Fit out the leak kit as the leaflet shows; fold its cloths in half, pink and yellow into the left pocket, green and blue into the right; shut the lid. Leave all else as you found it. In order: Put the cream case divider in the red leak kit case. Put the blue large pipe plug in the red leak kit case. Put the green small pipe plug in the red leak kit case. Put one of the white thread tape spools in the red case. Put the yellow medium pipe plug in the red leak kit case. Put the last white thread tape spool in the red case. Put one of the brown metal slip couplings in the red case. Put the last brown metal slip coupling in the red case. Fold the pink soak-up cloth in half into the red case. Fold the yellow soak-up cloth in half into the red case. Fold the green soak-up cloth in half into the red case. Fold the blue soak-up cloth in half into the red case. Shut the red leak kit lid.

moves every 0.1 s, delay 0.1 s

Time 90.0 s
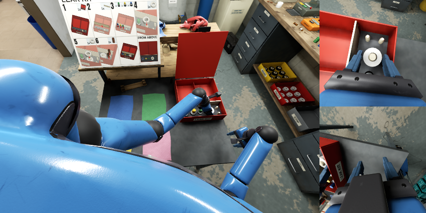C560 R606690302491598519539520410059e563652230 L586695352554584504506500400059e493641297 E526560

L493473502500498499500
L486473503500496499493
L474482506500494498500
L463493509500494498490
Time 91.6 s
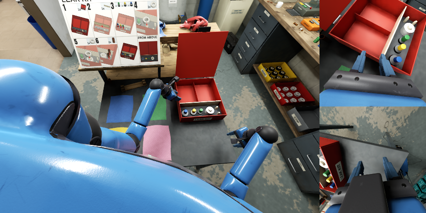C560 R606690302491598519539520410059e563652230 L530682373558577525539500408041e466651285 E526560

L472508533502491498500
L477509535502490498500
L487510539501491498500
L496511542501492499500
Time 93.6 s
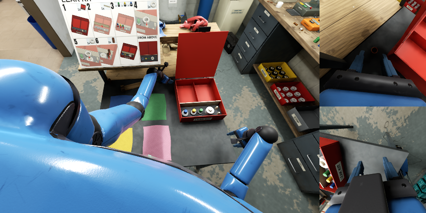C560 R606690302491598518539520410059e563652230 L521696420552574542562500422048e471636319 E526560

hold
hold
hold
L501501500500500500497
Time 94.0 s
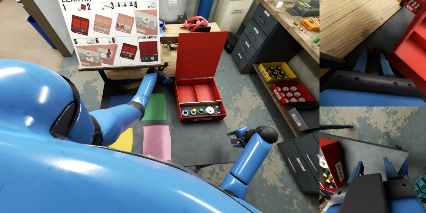C560 R606690302491598519539520410059e563652230 L521696420552574542562500422034e471635319 E526560

L503502501
L504503503
L505503504
L506504504
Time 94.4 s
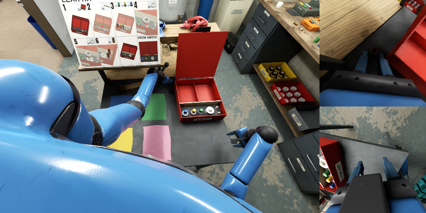C560 R606690302491598519539520410059e563652230 L522697421552574542562500422031e472634321 E526560

L506504504
L506504504
L505503504
L504503503
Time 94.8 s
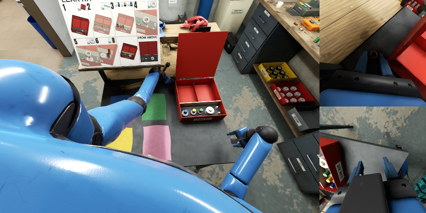C560 R606690302491598519539520410059e563652230 L525699422552574542562500422031e474631324 E526560

L503502503
hold
hold
hold
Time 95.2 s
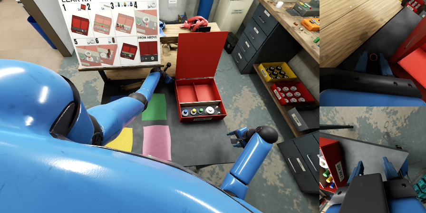C560 R606690302491598518539520410059e563652230 L526700423552574542562500422031e475629327 E526560

L500500500500500500478
hold
hold
hold
hold
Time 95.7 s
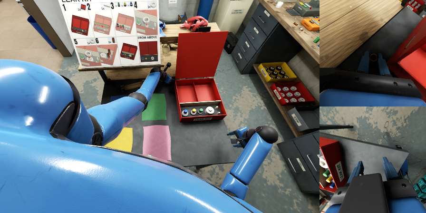C560 R606690302491598519539520410059e563652230 L526700424552574542562500422019e475629327 E526560

hold
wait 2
L494495494
L486491487
L481489477500501500500
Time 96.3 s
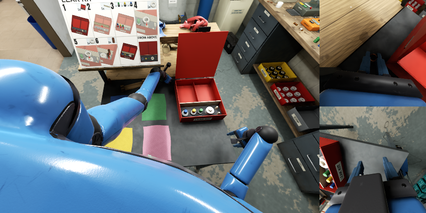C561 R606690302491598518539520410059e563652230 L525700423552574542562500422018e474631325 E526560

L479486470500502500500
L480487465500503500500
L483488463500503499500
L485489462500503499500
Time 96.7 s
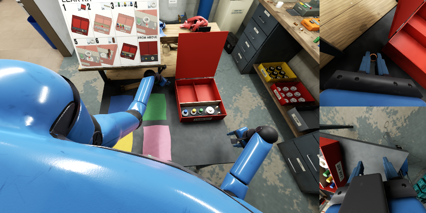C560 R606690302491598519539520410059e563652230 L516694411553575541561501420018e468642309 E526560

L486489462500504500500
L490488461500505500500
L496487460499506500500
L504484461499507500500
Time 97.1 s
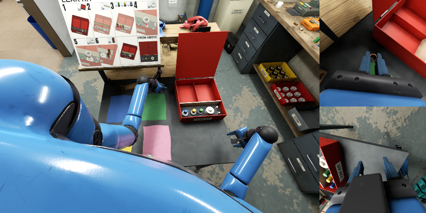C560 R606690302491598518539520410059e563652230 L510689394555574538556501417018e463649292 E526560

L513482463500508500500
L520482465500509499500
L525484468500509499500
L531487472499509500500
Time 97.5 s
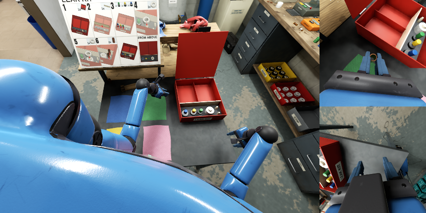C560 R606690302491598519539520410059e563652230 L514681377559574532547501412018e462652282 E526560

L536491477499510500500
L539495483500510499500
L541499487500508499500
L542501489500507500500
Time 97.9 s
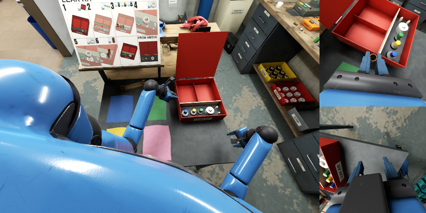C560 R606690302491598519539520410059e563652230 L529677367563574523534500406018e464652281 E526560

L542500490500507500500
L542499490500507500500
L542499491500506499500
L542500492500506499500
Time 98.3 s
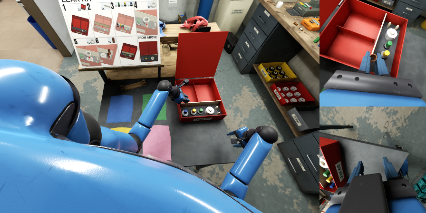C560 R606690302491598518539520410059e563652230 L548678362565575516524500403018e470651286 E526560

L542501492500506500500
L542501494500506500500
L543501496500506500500
L542503498500505500500
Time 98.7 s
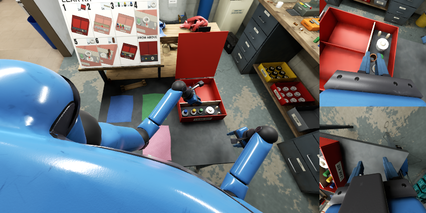C560 R606690302491598518539520410059e563652230 L567678359566574510515500401018e478647292 E526560

L541506499500504500500
L540510500500503499500
L538512501500502499500
L529510501501501500500
